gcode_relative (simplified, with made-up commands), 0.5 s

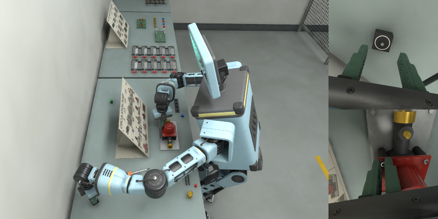R 365 12 65, -10 4 -99, -84 -55 6, 7. L 550 573 65, -1 0 -100, -82 57 0, 50. Base. Camera 88 1047 1260, 18 -69 -70, -95 -30 4

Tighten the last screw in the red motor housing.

T1 G91 G1 X1.8 Y-0.7 Z4.4 A1.3 B3.3 C-0.9 S22.2
